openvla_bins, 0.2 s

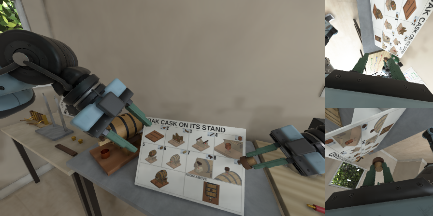R 264 150 333, -81 46 37, 18 79 -58, 21. L -55 61 272, 61 66 44, 42 -74 52, 58. Base. Camera 495, 0 -94 -34

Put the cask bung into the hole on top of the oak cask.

92 117 112 157 109 140 1 145 131 123 115 131 114 134 128 128 128
